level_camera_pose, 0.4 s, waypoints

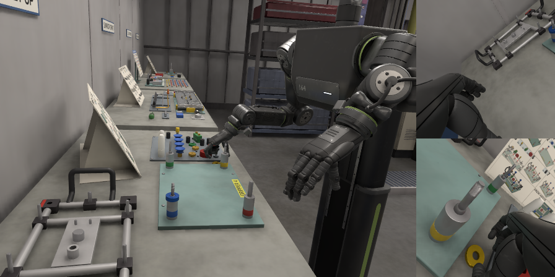R 58 410 1121, -2 100 -1, -97 -2 -22, 27, tips 14 12 91, 13 66 91, 5 37 62, -8 34 56, -18 33 50. L 199 223 491, 0 100 0, 94 0 34, 81, tips 13 10 103, 18 -89 104, 3 -90 105, -11 -90 102, -24 -88 86. Base. Camera 1283, 2 28 96, 100 -6 0
R515603530498600499403498478027t500500500i500500500m500500500r500500500l500500500 L550556373500600500594500534081t500500500i500500500m500500500r500500500l500500500 B500500500

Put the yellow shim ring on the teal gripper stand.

R514608530498600499403498478027
